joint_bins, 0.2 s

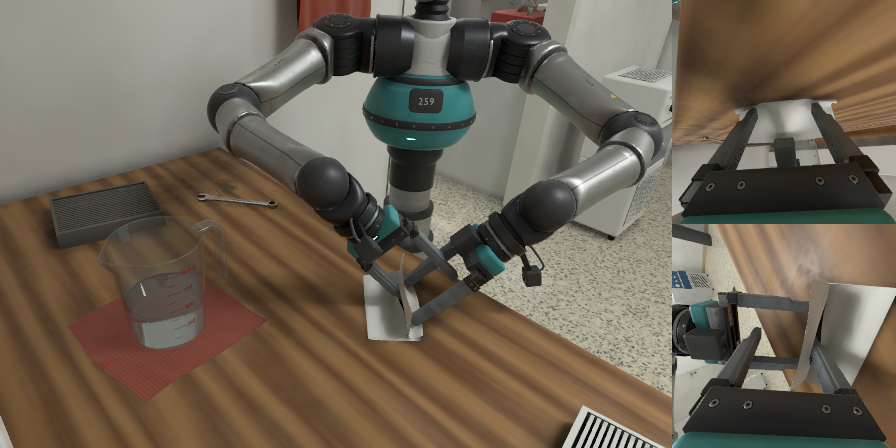R joints 72 39 -80 82 -66 61 30, 464 -19 940, -3 70 -71, 2 -71 -70, 66. L joints 70 33 -82 83 107 -52 -51, 464 -38 918, 3 -71 -70, 100 4 0, 80. Torso joints 251. Camera 1064 -143 1390, -86 -2 -51, -4 100 3

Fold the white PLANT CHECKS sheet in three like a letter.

128 128 128 128 128 128 128 211 127 128 128 127 128 128 127 255 128
